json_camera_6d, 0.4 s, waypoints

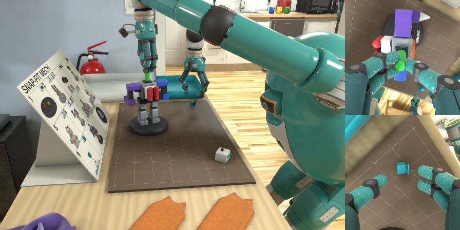R 86 -96 1208, -1 91 40, 86 21 -46, 44, tips 0 -31 146, 12 30 146, -12 30 146. L -85 -158 959, 2 92 40, -46 -35 82, 6, tips 0 12 146, 12 -11 146, -12 -11 147. Base. Camera 1302, 1 -91 -41
{"right": {"position": [0.086, -0.096, 1.208], "rotation": [0.502, -0.345, 0.793, 0.865, 0.210, -0.457], "gripper": 0.044, "thumb": [0.000, -0.031, 0.146], "index": [0.012, 0.030, 0.146], "middle": [-0.012, 0.030, 0.146]}, "left": {"position": [-0.085, -0.158, 0.959], "rotation": [-0.887, 0.201, -0.416, -0.462, -0.347, 0.816], "gripper": 0.006, "thumb": [0.000, 0.012, 0.146], "index": [0.012, -0.011, 0.146], "middle": [-0.012, -0.011, 0.147]}, "base": [0.000, 0.000, 0.000]}

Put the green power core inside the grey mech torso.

{"right": {"position": [0.086, -0.097, 1.207], "rotation": [0.508, -0.344, 0.790, 0.861, 0.212, -0.461], "gripper": 0.044, "thumb": [0.000, -0.031, 0.146], "index": [0.012, 0.030, 0.146], "middle": [-0.012, 0.030, 0.146]}, "left": {"position": [-0.085, -0.156, 0.960], "rotation": [-0.887, 0.200, -0.417, -0.462, -0.346, 0.817], "gripper": 0.000, "thumb": [0.000, 0.007, 0.145], "index": [0.012, -0.008, 0.145], "middle": [-0.012, -0.007, 0.146]}, "base": [-0.001, 0.000, 0.000]}
